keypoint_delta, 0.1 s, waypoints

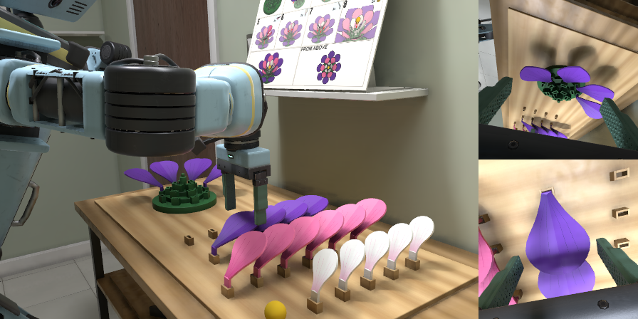R -1 257 758, 0 100 1, -54 0 84, 92. L -316 126 1241, 25 90 -36, 80 2 60, 110. Base. Camera 351, -1 21 98, 100 4 0

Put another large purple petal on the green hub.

R499517501502500500501500499 L500500500500500500500500500 B500500500
